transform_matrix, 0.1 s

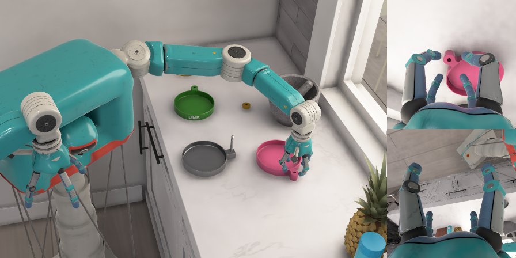R 350 -231 362, 0 0 -100, 0 100 0, 126, tips 0 -73 123, 72 0 123, 0 72 123, -72 0 123. L 537 498 50, 0 0 -100, -33 -94 1, 55, tips 0 34 123, 34 0 123, 0 -34 123, -34 0 123. Base. Camera 1155 -643 1284, -51 55 -66, 72 70 2
right matrix: -1.000 -0.001 -0.002 0.350 -0.001 1.000 0.002 -0.231 0.002 0.002 -1.000 0.362; gripper: 0.126; thumb: 0.000 -0.073 0.123; index: 0.072 0.000 0.123; middle: 0.000 0.072 0.123; ring: -0.072 0.000 0.123
left matrix: 0.943 -0.333 -0.002 0.537 -0.333 -0.943 -0.005 0.498 0.000 0.005 -1.000 0.050; gripper: 0.055; thumb: 0.000 0.034 0.123; index: 0.034 0.000 0.123; middle: 0.000 -0.034 0.123; ring: -0.034 0.000 0.123
base: 0.000 0.000 0.000

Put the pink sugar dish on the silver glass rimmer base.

right matrix: -1.000 0.000 -0.003 0.352 0.000 1.000 0.002 -0.231 0.003 0.002 -1.000 0.362
left matrix: 0.940 -0.342 0.003 0.541 -0.342 -0.940 0.001 0.496 0.002 -0.002 -1.000 0.027; thumb: 0.000 0.034 0.124; index: 0.035 0.000 0.123; middle: 0.000 -0.035 0.123; ring: -0.035 0.000 0.123
base: 0.000 0.000 0.001
